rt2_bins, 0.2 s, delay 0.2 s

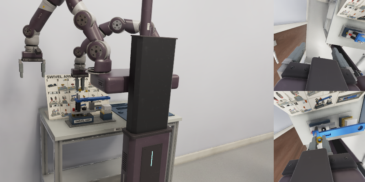R 314 205 213, 0 -1 -100, -3 -100 1, 21. L 268 475 312, 0 1 -100, 0 -100 -1, 94. Base. Camera -1060 650 551, 83 -52 -23, -51 -86 7

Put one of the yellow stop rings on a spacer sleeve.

0 128 127 126 128 128 128 212 128 128 128 128 128 128 0 128 128 128
